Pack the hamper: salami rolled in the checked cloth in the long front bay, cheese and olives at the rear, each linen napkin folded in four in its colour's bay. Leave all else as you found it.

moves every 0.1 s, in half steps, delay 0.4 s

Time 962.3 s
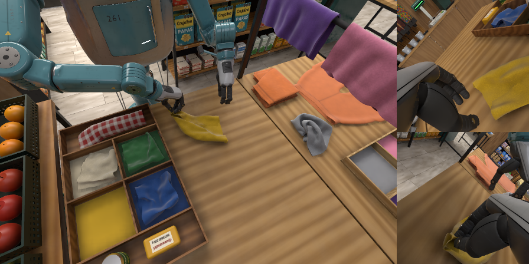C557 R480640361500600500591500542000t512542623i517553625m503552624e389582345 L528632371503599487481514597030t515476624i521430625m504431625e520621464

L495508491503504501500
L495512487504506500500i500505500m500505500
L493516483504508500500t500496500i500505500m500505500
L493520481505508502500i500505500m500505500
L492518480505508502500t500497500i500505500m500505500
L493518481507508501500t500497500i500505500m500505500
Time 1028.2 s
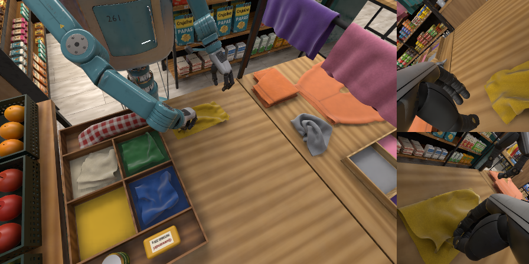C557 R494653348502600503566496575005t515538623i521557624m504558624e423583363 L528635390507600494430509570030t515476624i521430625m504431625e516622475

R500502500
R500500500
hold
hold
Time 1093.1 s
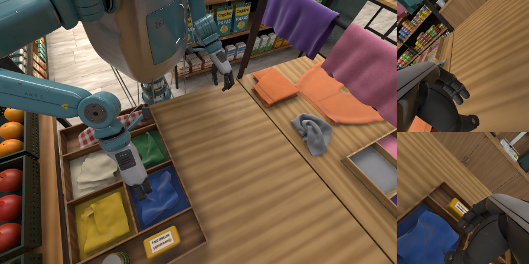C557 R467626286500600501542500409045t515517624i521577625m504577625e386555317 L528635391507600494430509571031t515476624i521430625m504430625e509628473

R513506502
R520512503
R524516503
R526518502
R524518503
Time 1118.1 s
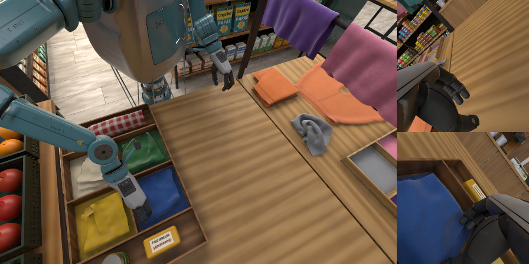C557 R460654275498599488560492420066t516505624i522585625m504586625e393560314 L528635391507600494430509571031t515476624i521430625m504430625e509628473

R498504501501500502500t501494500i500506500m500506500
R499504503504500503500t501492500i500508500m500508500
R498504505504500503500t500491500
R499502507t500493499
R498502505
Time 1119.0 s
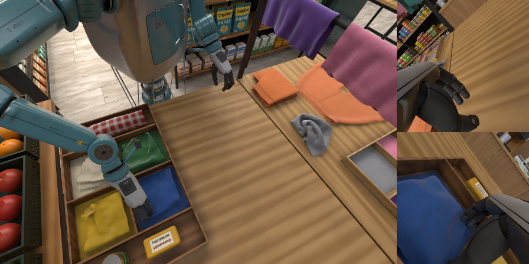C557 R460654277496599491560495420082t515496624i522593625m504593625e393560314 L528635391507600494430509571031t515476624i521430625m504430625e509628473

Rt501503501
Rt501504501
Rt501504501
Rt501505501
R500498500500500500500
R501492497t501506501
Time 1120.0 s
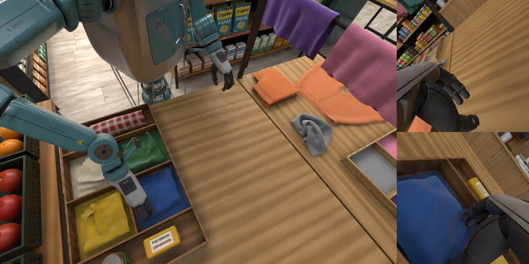C557 R460654277495600492560496420077t515501625i522593625m504593625e393560314 L528635391506600494430509571031t515476624i521430625m504430625e509628473

R502466504
R500466504
R500466504503500501500
R500468504504502500500
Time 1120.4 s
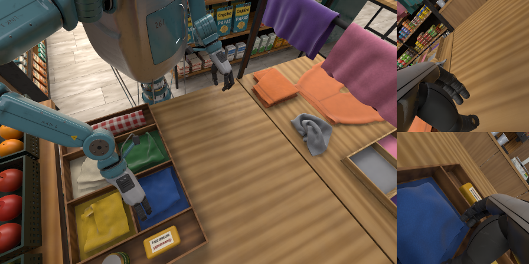C557 R460647277496599490560494420077t515501624i522593625m504593625e389558315 L528635391507600494430509571031t515476624i521430625m504430625e509628473

R498468505504506500500
R497468508504506500500
R497468508506506499500
R498470510506508499500
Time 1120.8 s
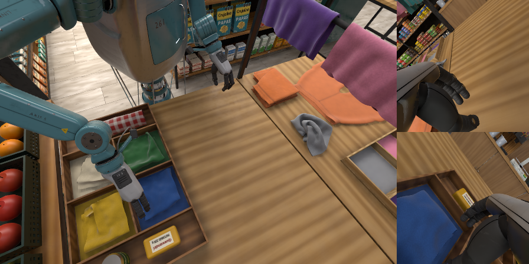C557 R460640278496600492559496420078t515501625i522593625m504593625e386555317 L528635391507600494430509571031t515476624i521430625m504430625e509628473

R497470511506508499500
R495468512506508499500
R496468513507508501500
R497470515507506501500
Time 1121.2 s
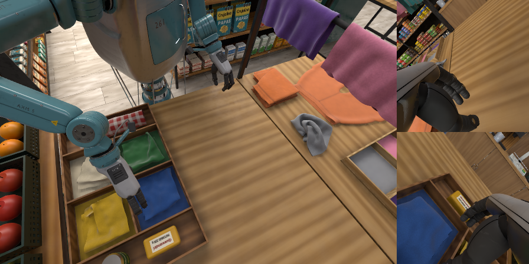C557 R460633280496600496555499416078t515501625i522593625m504593625e384553319 L528635391507600494430509571031t515476624i521430625m504430625e509628473

R495472516506506499500
R493470517506508499500
R495474516506508499500
R496480513504504500500
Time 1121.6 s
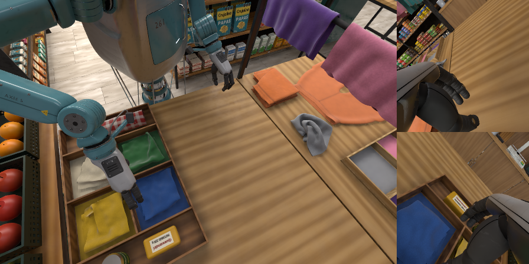C557 R459627283496600500551502414078t515501625i522593625m504593625e382552321 L528635391507600494430509571031t515476624i521430625m504430625e509628473

R497488508503502501500
hold
R500500500
hold
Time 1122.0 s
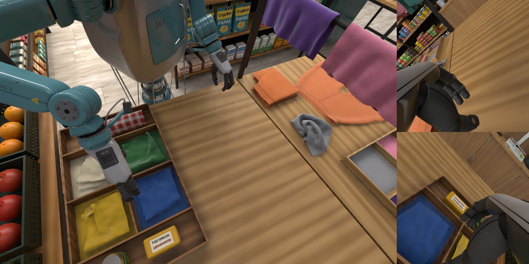C557 R458621287497600505546506411078t515501625i522593625m504593625e379550323 L528635391506600494430509571031t515476624i521430625m504430625e509628473

hold
R493492504503500501500t500494500i500506500m500506500
R484484508504498503500t500489499i499508500m500511500e482498514
R475474513505496502500t500489498i499508500m500511500e480498522
R470468516506494503500i500506499
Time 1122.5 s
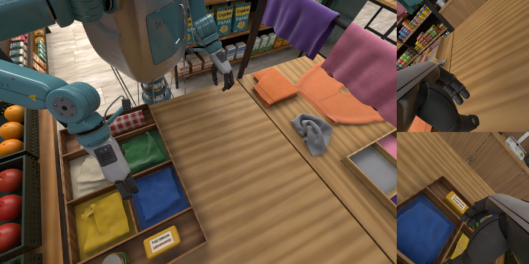C557 R457620287497600506546506411078t515501625i522593625m504593625e379550323 L528635391507600494430509571031t515476624i521430625m504430625e509628473

R467466519509494504500i500504499
R467464519510494506500
R465466520510494506500
R467466519509494504500
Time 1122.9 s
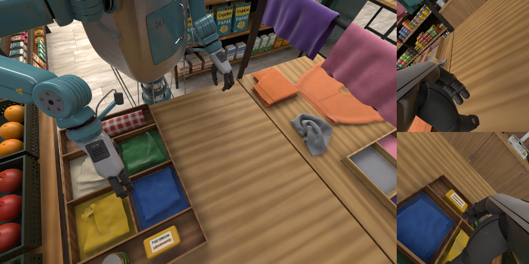C557 R452615290495599509548510413096t515489623i521604625m504605626e374549327 L528635391506600494430509571031t515476624i521430625m504430625e509628473

R467466519509494504500
R466468522509494504500
R465468523507494505500e481496528
R466468522507496505500e483502524
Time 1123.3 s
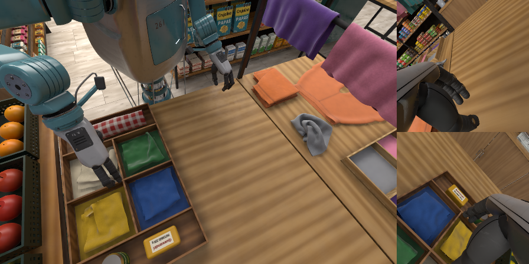C557 R445608294491598515551518416096t515488623i521606624m504606625e369546334 L528635391506600493430509571031t515476624i521430625m504430625e509628473

R466468522507496505500
R466470522508494507500
R467470524508494507500
R467470524507494505500
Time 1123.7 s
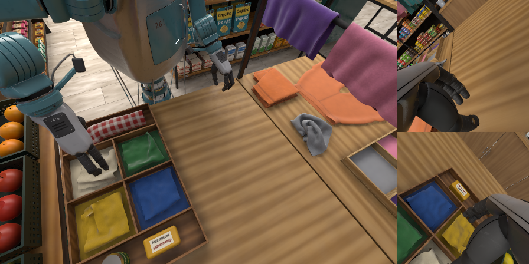C557 R437600299487597520554524419096t515488623i521606624m504606625e364545340 L528635391507600494430509571031t515476624i521430625m504430625e509628473

R466468525507494505500
R466470525507494505500
R466470525507494505500
R467472524507494505500
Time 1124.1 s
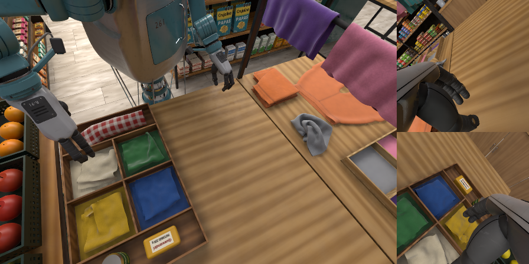C557 R430594305482595525556531423096t515488623i521606624m504606625e361544346 L528635391506600494430509571031t515476624i521430625m504430625e509628473

R474476520506496503500
R481484516506498503500
R490492507504498503500
R496498502
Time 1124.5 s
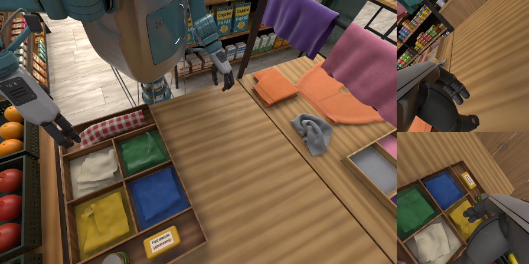C557 R423587310477593528558536427096t515488623i521606624m504606625e358542352 L528635391506600494430509571031t515476624i521430625m504430625e509628473

hold
hold
hold
hold
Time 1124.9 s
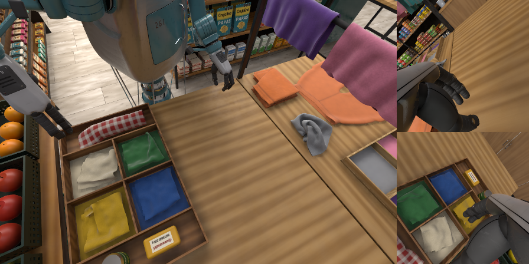C557 R420585312475592530559539429096t515488623i521606624m504606625e358542354 L528635391507600494430509571031t515476624i521430625m504430625e509628473

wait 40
R496508497497502499500t500508502i500498501m500498500e497510504
R493520495495504496500t500514502i500493501m500493500
R488532490493506495500t500516501i500489501m500488500
R486540487490506494500t500512500i500487500m500488500
R486542487490506494500t500510500i500489500m500488500
R486544487490508494500t500506500i500488500m500488500
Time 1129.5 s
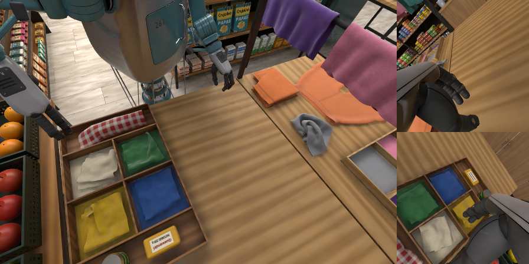C557 R419587312477593529558537428093t515495624i521602625m504603625e357544355 L528635391506600494430509571031t515476624i521430625m504430625e509628473

R485544488490508494500t500506500i500498500m500499500
R485544488489508492500t501514499i500494500m500498500
R485544488489508492500t500501500i500497500m500496500e493526526
R486544487490508494500t500506499i500493499m500494499e492528524
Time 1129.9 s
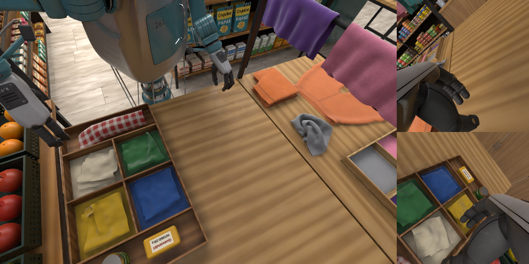C557 R417596309482595524556530423062t515509625i521586625m504587625e355546361 L528635391506600494430509571031t515476624i521430625m504430625e509628473

R487546489490508494500t500494500i500499500m500497500
R487546489488508495500
R486544490487508493500
R487544489489508492500i500501500
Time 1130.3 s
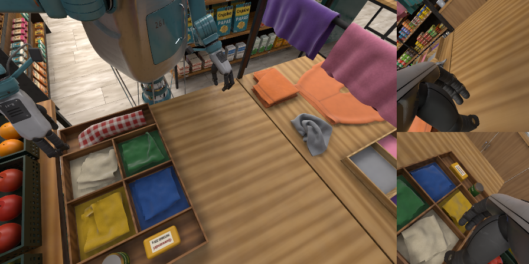C557 R414606306489598518552521417051t515516624i521581625m504583625e353551367 L528635391506600494430509571031t515476624i521430625m504430625e509628473

R487546489490508494500e498514514
R486546487488508495500e498498510
R485546488488508495500e500492504
R485546488489508497500e499500503
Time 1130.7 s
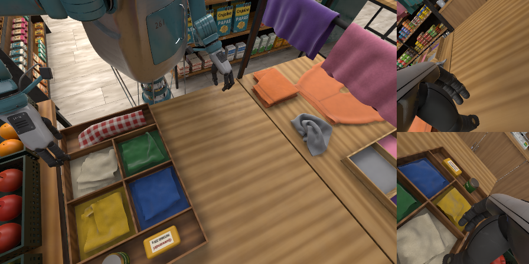C557 R411616303495599510548512413055t515512624i521581625m504582625e352555371 L528635391507600493430509571031t515476624i521430625m504430625e509628473

R485546488489508497500e499508503
R487544489488506495500e500518504
R489546492490506494500e500522504
R491548496490508494500e502526504
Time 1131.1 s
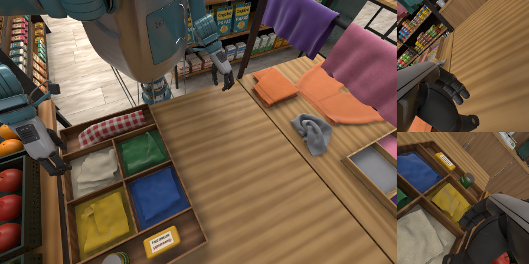C557 R408626300498600502543503410055t515512624i521582625m504582626e352555372 L528635391506600494430509571031t515476624i521430625m504430625e509628473

R496548497492506497500e502532504
R498546501495504498500e504534500
R500548500e503528494
R500548500e505526488
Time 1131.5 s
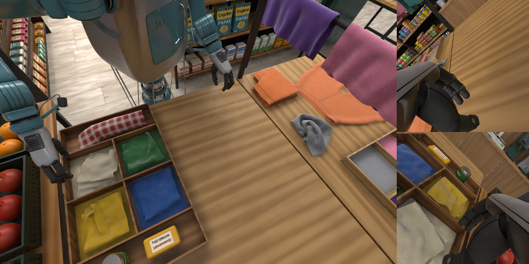C557 R406636298502600495538494408055t515512624i521582625m504582626e352559373 L528635391506600494430509571031t515476624i521430625m504430625e509628473

R500538500e505520488
R500528500e503512492
R500514500
hold
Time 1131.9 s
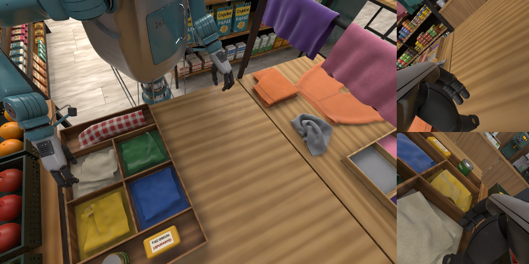C557 R406646298503600492537492407055t515512624i521582625m504582626e353566372 L528635391507600493430509571031t515476624i521430625m504430625e509628473

hold
hold
hold
R500502500
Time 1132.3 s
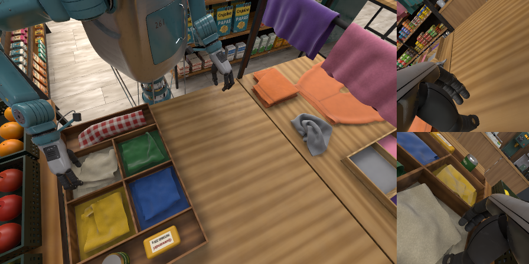C557 R406650298503600492537492407055t515512624i521582625m504582626e354568371 L528635391507600494430509571031t515476624i521430625m504430625e509628473

R500508500
R499512498
R499512498
R498510501
R498512501
R500512500
R499512498
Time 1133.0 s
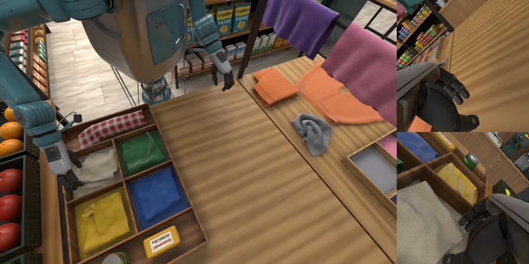C557 R406652297503600492537492407055t515512624i521582625m504582626e354569371 L528635391507600494430509571031t515476624i521430625m504430625e509628473

R500510500
R498508501
R498506501
R498504501t500501501
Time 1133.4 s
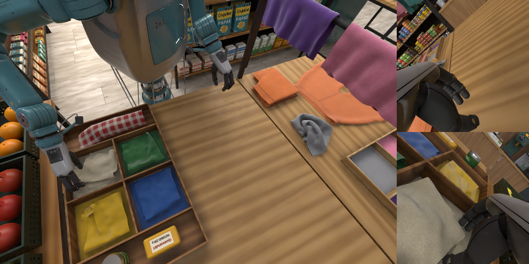C557 R406654297503600492537492407056t515511624i521582625m504582625e354571371 L528635391507600493430509571031t515476624i521430625m504430625e509628473

hold
hold
hold
R498502501
hold
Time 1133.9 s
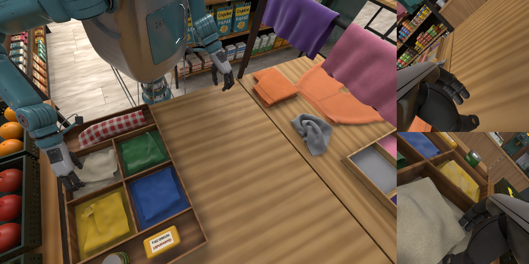C557 R406654298503600493537492407055t515512625i521582625m504582626e354570370 L528635391506600494430509571031t515476624i521430625m504430625e509628473

R499504498
hold
Rt500499500
Rt500499499
hold
R500502500
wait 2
R500502500503500501500
R500504500505500502500
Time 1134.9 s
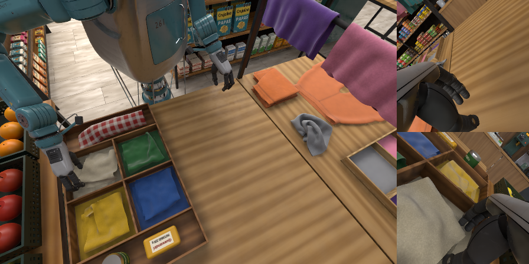C557 R405654297503600493537492407056t515511624i521582625m504582626e354570370 L528635391507600494430509571031t515476624i521430625m504430625e509628473

R499504498505500502500
Rt500500501
hold
R500504500
R500504500
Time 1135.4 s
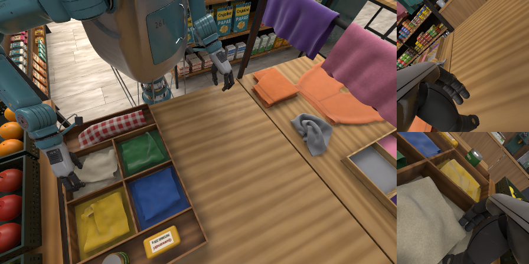C557 R405654298502600496537495407056t515512624i521582625m504582625e354569368 L528635391507600493430509571031t515476624i521430625m504430625e509628473

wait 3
R498502501
hold
hold
Rt500496500i500503500m500503500
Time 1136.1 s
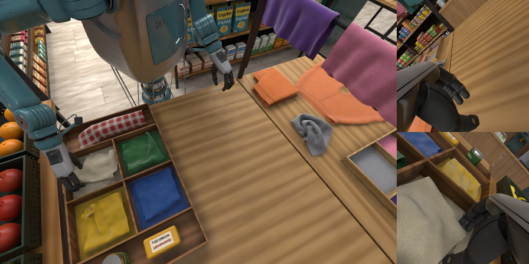C557 R405654298502600496537496407055t515512625i521582625m504582626e354569367 L528635391506600494430509571031t515476624i521430625m504430625e509628473

R499502503500500500500t500491499i500507500m500507500
R498504505501500502500t500489499
R498504505t500490499
R498502505
R499502503500500500500
hold
R500502500t500500501
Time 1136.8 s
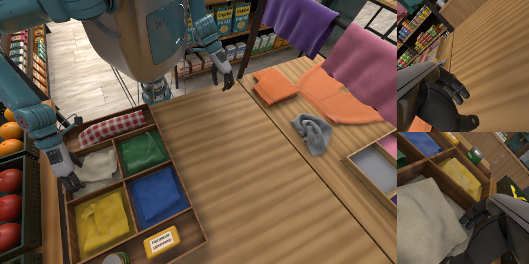C557 R405654298501600497537497407069t515505624i521588625m504588626e354568368 L528635391507600494430509571031t515476624i521430625m504430625e509628473

Rt501501501
Rt501502501
Rt501502500
Rt501502500
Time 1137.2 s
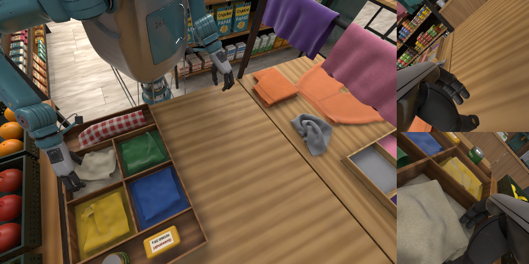C557 R405655299501600497537497407073t515501624i521589625m504589625e354568368 L528635391507600494430509571031t515476624i521430625m504430625e509628473

Rt501503500
R500500500500500500500
R500498500t501504500
R502494499e499488494
R500488500t500501500e497480495
R500484500e500480491
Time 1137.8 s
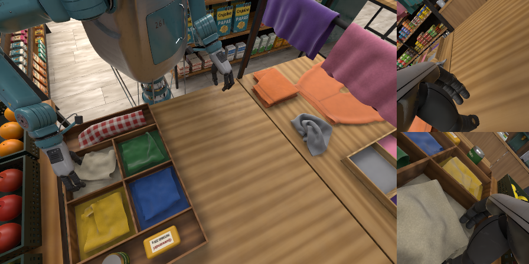C557 R405654299501600497537497407071t515502624i521589625m504589625e354568368 L528635391507600493430509571031t515476624i521430625m504430625e509628473

R500482500e500478491
R500482500e497474495
R500486500e500478491
R500490500e501484493
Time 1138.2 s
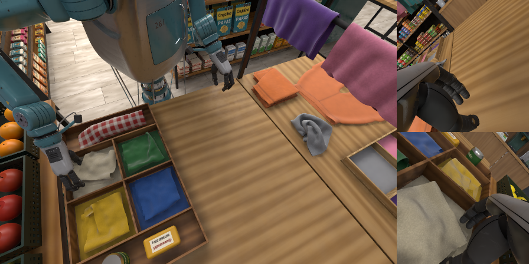C557 R405652299501600497537497407069t516505624i521589625m504589625e354564366 L528635391507600494430509571031t515476624i521430625m504430625e509628473

hold
R500498500
hold
hold
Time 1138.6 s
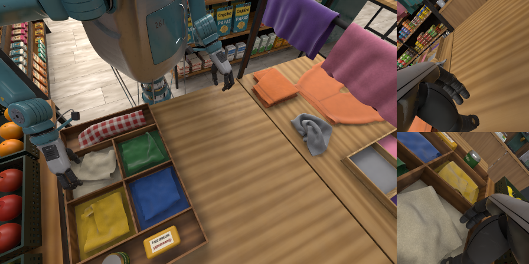C557 R405649299501600497537497407069t516505624i521589625m504589625e354560365 L528635391507600494430509571031t515476624i521430625m504430625e509628473

R499500503499498498500t499503500i500497500m500497500
R497498506497496499500t499509500i500492500m500492500e498492505
R495496512497496499500t500512500i500488500m500488500e498492510
R497496515496496497500t500512500i500488500m500488500e497492515
R495496516495496498500t500510500i500489500m500489500e497494520
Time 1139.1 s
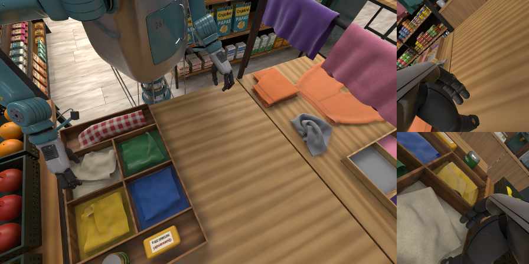C557 R405649299501600497537497407069t516505624i521589625m504589625e354559365 L528635391507600494430509571031t515476624i521430625m504430625e509628473

R494496514495496498500t500502500i500498500m500499500e496496522
R498496513496496497500t501510498i500493499m500496499e497498520
R498498510t500502500i500498500m500498500e497498515
R498500505499498498500t500504499i500496499m500497499
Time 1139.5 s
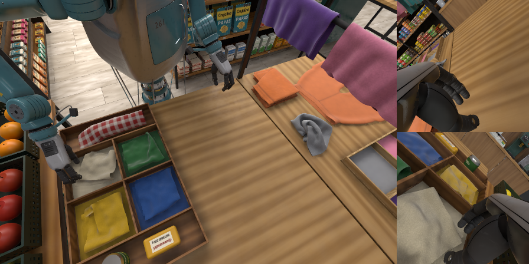C557 R404648302502600494540494409039t515519624i521574625m504574626e353557368 L528635391506600494430509571031t515476624i521430625m504430625e509628473

R500500500t501512498i500491498m501494499
Rt500499500i500501500m500499500
hold
hold
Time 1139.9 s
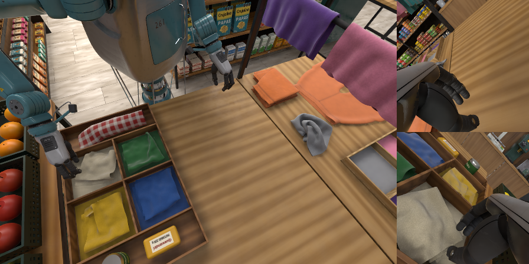C557 R404647304504600492542491410031t515524624i521569625m504571625e352557372 L528635391507600494430509571031t515476624i521430625m504430625e509628473

hold
Rm500501500
hold
hold
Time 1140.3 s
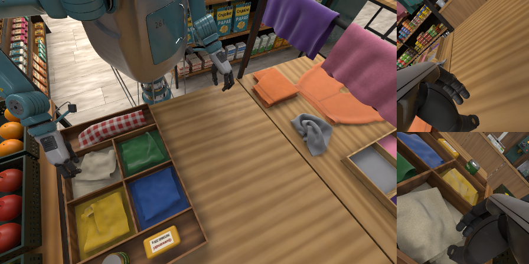C557 R404647304504600492542491410030t515525624i521570625m504570625e352557372 L528635391506600494430509571031t515476624i521430625m504430625e509628473

hold
R500502500500502500500
R497506499498506501500
R496510497498508501500
R498512496500508500500
R499512498500510500500
R499510498498510501500
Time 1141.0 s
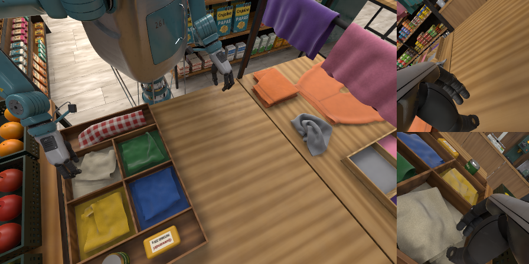C557 R403648304504600492541491409032t515524624i521570625m504570625e352559372 L528635391507600494430509571031t515476624i521430625m504430625e509628473

R497510499497510499500
R496510497499510498500
R498512496500508500500
R499512498
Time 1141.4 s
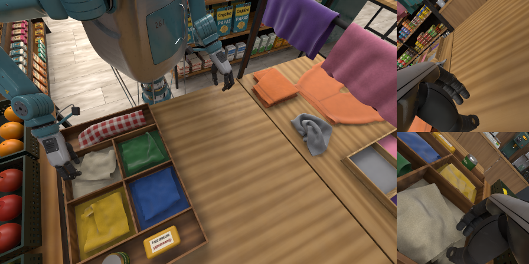C557 R403650303503600491535491407032t515524624i521570625m504570625e353564375 L528635391506600494430509571031t515476624i521430625m504430625e509628473

R500512500
R500512500t500502500i500499500m500499500
R500514500t500506499i500496499m500498499
R500514500t501511498i500493499m500496499
